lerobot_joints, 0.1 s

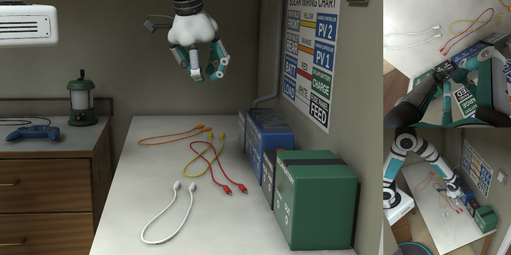R joints 39 21 129 40 29 -61, 438 -206 292, 28 18 -94, 94 -26 23, 24, tips 0 0 146, 26 -8 108, 18 25 143, -17 24 143, -25 -8 109. Torso joints 880. Base. Camera -28 -1052 456, 45 85 -28, 89 -46 0
{"j1.pos": 39.2, "j2.pos": 21.1, "j3.pos": 129.4, "j4.pos": 40.2, "j5.pos": 29.3, "j6.pos": -60.9, "grip.pos": 15, "thumb_x.pos": 0.0, "thumb_y.pos": -0.2, "thumb_z.pos": 146.2, "index_x.pos": 25.6, "index_y.pos": -8.0, "index_z.pos": 108.0, "middle_x.pos": 17.8, "middle_y.pos": 24.5, "middle_z.pos": 143.1, "ring_x.pos": -17.5, "ring_y.pos": 24.0, "ring_z.pos": 142.8, "little_x.pos": -25.4, "little_y.pos": -8.5, "little_z.pos": 108.7, "t1.pos": 880.0, "forward.pos": 0.0, "left.pos": 0.0, "turn_left.pos": 0.0}

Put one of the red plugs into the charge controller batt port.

{"j1.pos": 37.4, "j2.pos": 24.5, "j3.pos": 130.0, "j4.pos": 33.6, "j5.pos": 20.8, "j6.pos": -53.2, "grip.pos": 19, "thumb_x.pos": 0.0, "thumb_y.pos": 0.4, "thumb_z.pos": 146.1, "index_x.pos": 25.7, "index_y.pos": -8.1, "index_z.pos": 107.9, "middle_x.pos": 19.9, "middle_y.pos": 27.2, "middle_z.pos": 145.9, "ring_x.pos": -19.6, "ring_y.pos": 26.9, "ring_z.pos": 145.5, "little_x.pos": -24.7, "little_y.pos": -8.2, "little_z.pos": 108.7, "t1.pos": 880.0, "forward.pos": -0.1, "left.pos": 0.0, "turn_left.pos": 0.0}
